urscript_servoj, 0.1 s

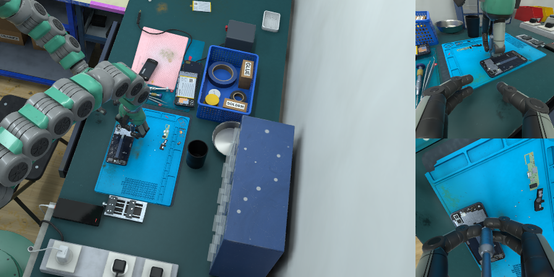R joints -21 21 -8 11 7 25 78, 666 165 40, -1 0 -100, 70 -71 0, 2, tips 0 -12 129, 12 7 130, -12 9 131. L joints 17 15 30 26 21 14 -43, 611 279 51, 47 -72 -51, -84 -54 0, 40, tips 0 29 145, 12 -28 146, -12 -28 147. Camera 455 -762 1531, 26 48 -84, 95 -29 13
servoj([-0.3654, 0.3684, -0.1371, 0.1862, 0.1288, 0.4293, 1.3672]) # right
rq_move(250) # right
set_thumb([0.000, -0.012, 0.129]) # right
set_index([0.012, 0.007, 0.130]) # right
set_middle([-0.012, 0.009, 0.131]) # right
servoj([0.2970, 0.2606, 0.5185, 0.4599, 0.3681, 0.2527, -0.7528]) # left
rq_move(175) # left
set_thumb([0.000, 0.029, 0.145]) # left
set_index([0.012, -0.028, 0.146]) # left
set_middle([-0.012, -0.028, 0.147]) # left

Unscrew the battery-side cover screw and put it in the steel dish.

servoj([-0.3329, 0.3686, -0.1610, 0.1864, 0.1461, 0.4270, 1.0048]) # right
rq_move(255) # right
set_thumb([0.000, -0.009, 0.127]) # right
set_index([0.012, 0.006, 0.129]) # right
set_middle([-0.012, 0.008, 0.129]) # right
rq_move(174) # left
